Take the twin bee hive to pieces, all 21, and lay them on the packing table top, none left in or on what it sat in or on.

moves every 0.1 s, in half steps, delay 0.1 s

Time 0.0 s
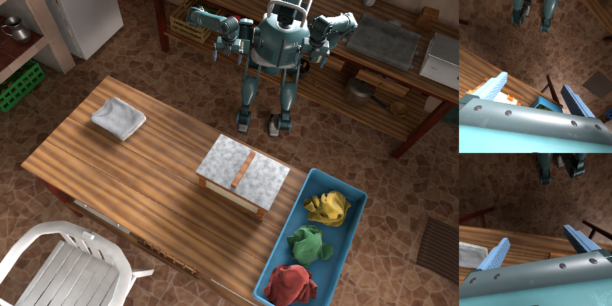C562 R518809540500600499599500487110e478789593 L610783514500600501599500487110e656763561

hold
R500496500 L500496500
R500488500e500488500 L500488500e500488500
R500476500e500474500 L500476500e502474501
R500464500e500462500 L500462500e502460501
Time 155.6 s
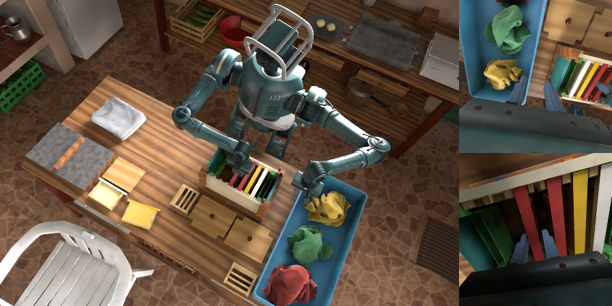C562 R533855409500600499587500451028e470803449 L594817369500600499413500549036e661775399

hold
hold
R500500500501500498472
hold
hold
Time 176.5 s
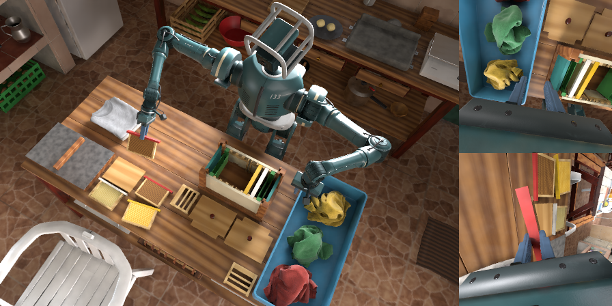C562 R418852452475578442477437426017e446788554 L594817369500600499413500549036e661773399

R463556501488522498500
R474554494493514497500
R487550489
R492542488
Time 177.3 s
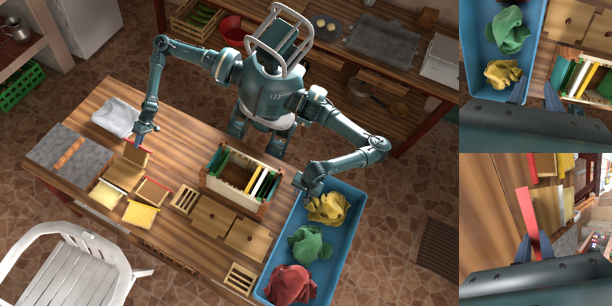C562 R409871450467574441464432436017e442793546 L594817369500600499413500549036e661773399

R500498500499500502500
R500498500
hold
hold
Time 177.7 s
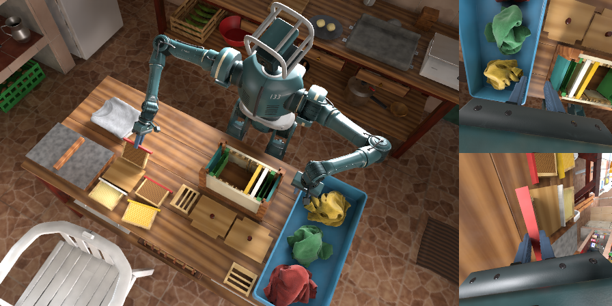C562 R409871450467573441465432436017e442793546 L594817369500600499413500549036e661773399

R500502500
R502506501
R502508501
R502508501
R502508501498502499500
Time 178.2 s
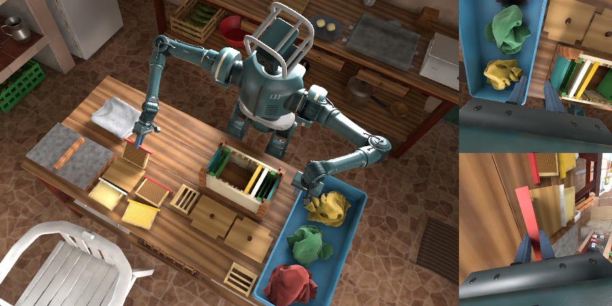C562 R409872450467573441465432436017e442793546 L594817369500600499413500549036e661773399

R500500500500500500500
R500498500
hold
hold
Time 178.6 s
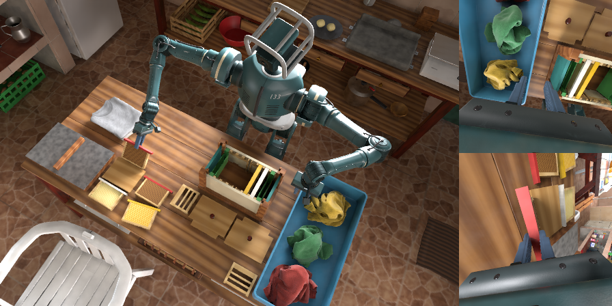C562 R409872450466573440465432436017e442793546 L594817369500600499413500549036e661773399

hold
hold
R500500500500500500533
hold
hold
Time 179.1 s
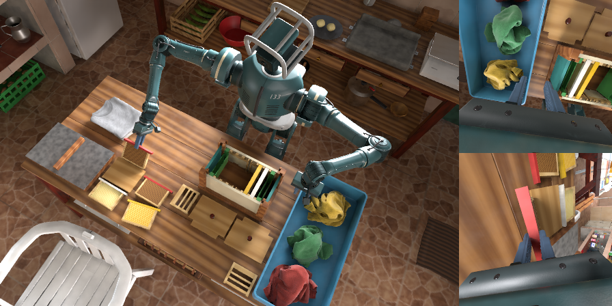C562 R409872451466573441465432436022e442793546 L594817369500600499413500549036e661773399

hold
hold
hold
hold
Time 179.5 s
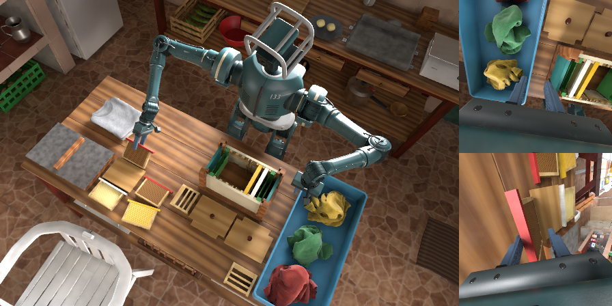C562 R409872451466573441465432436050e442793546 L594817369500600499413500549036e661773399

hold
R501506503
R503512508
R506518511501502498500
R506522513
R506524511
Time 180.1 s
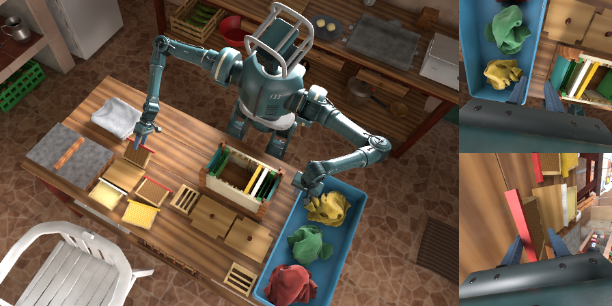C562 R410874452466573441464432436050e442793546 L594817369500600499413500549036e661773399

R506526511
R505526508
R505526508
R507522509
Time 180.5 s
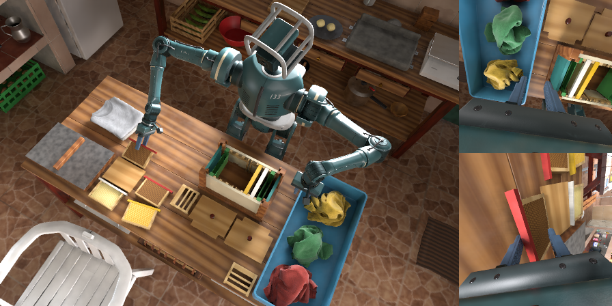C562 R411880454466573441464432436050e442794545 L594817369500600499413500549036e661773399

R510518514
R510510519
R512498526
R515474529
